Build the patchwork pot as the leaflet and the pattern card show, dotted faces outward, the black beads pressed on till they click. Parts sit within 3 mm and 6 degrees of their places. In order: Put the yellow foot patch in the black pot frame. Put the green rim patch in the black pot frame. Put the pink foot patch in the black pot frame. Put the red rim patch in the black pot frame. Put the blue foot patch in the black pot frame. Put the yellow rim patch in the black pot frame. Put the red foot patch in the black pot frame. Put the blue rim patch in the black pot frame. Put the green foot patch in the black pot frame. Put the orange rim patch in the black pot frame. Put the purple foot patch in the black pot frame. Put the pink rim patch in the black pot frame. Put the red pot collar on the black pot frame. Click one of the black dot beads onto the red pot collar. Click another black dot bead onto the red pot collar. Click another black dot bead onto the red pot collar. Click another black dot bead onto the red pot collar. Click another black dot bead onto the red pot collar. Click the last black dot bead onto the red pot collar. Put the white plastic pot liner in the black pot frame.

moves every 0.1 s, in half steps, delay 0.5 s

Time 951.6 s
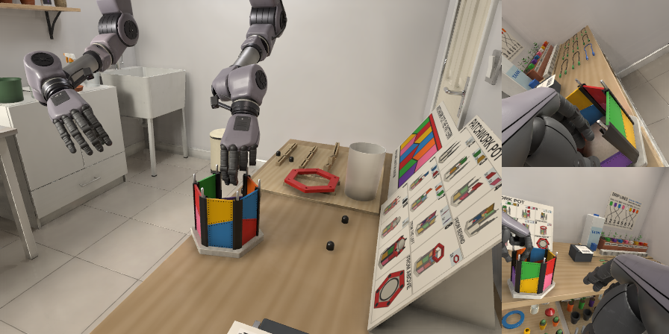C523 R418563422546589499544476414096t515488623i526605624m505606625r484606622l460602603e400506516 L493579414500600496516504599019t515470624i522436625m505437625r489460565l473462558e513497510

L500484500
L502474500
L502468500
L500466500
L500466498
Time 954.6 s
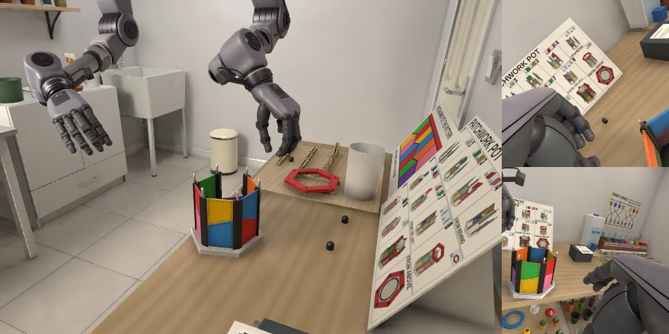C523 R418563422546589499544476414096t515488623i526605624m505606625r484606622l460602603e400506516 L517562414500600499418500557018t515470624i522437625m505437625r489460566l473463560e515498507

hold
hold
B498500500
B491502500
B483505500
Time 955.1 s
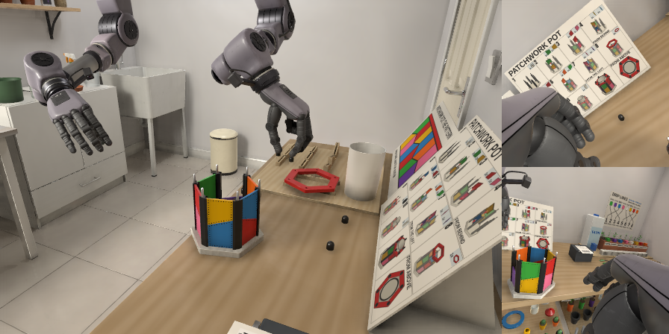C523 R418563422547589499544476414096t515488623i526605624m505606625r484606622l460602603e400506516 L522562415499600500408499538018t515470624i522437625m505437625r489460566l473463560e518499503

B474508500
B465511500
B457513499
B451514499
B445516499
B440518500
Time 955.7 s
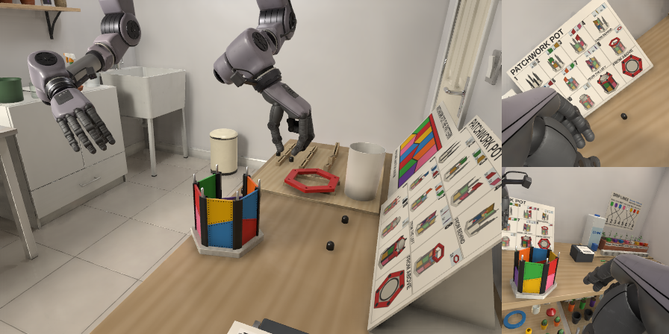C523 R421563426546589499544476414096t515488623i526605624m505606625r484606622l460602603e405506521 L525562419500600500408499538018t515470624i522437625m505437625r489460566l473463560e523499508

B438519500
B436519499
B434519499
B435519499
B437519500
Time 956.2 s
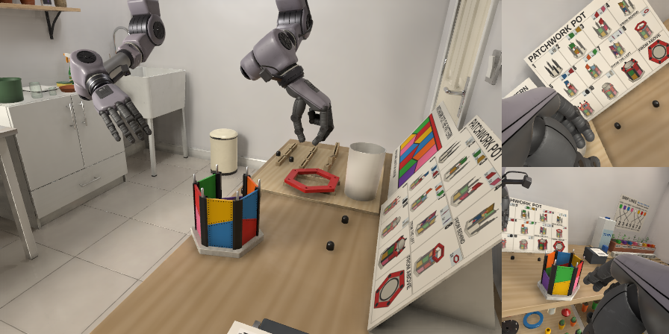C523 R438563447547589499544476413096t515488623i526605624m505606625r484606622l460602603e423506544 L542562440500600500408499538018t515470624i522437625m505437625r489460566l473463560e541499530

B440518500
B442517499
B449515499
B455514500
B462512500
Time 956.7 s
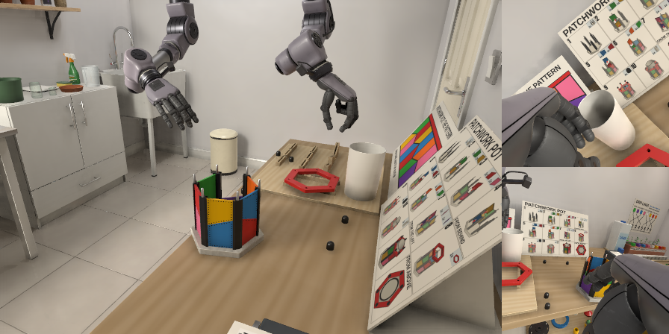C523 R459563474546589499544476413096t515488623i526605624m505606625r484606622l460602603e442506567 L563562466500600500408499539018t515470624i522437625m505437625r489460566l473463560e560499554

B470509499
B478506499
B487503500
hold
L498500496
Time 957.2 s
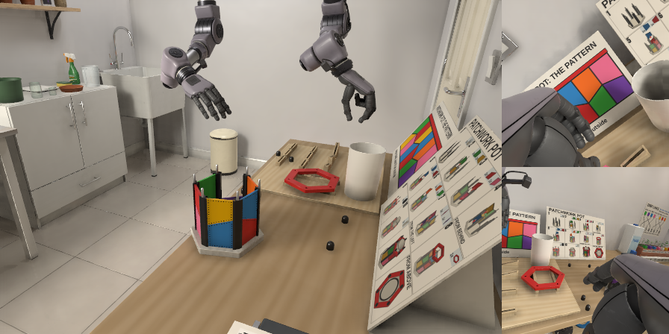C523 R480563500547589499544476413096t515488623i526605624m505606625r484606622l460602603e464506595 L584562492500600500408500539018t515470624i522437625m505437625r489460566l473463560e582499581

hold
hold
hold
hold
L500508500
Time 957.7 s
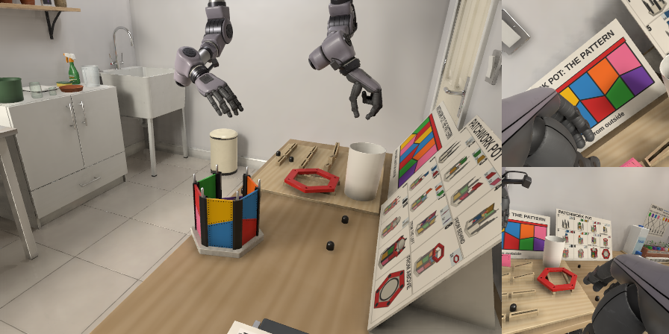C523 R485563506546589498543476413096t515488623i526605624m505606625r484606622l460602603e468506600 L589562498499600500408499539018t515470624i522437625m505437625r489460566l473463560e586499586

L500516500
L502524500
L502530502
L502536502
L502538502500498500500
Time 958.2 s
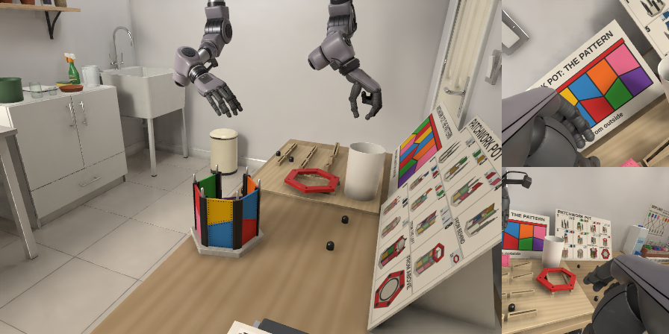C523 R485563506546589498543476413096t515488623i526605624m505606625r484606622l460602603e468506600 L589562498499600500408499539018t515470624i522437625m505437625r489460566l473463560e586499586

L502538500
L500538500
L500540500
L500540500
L500540500
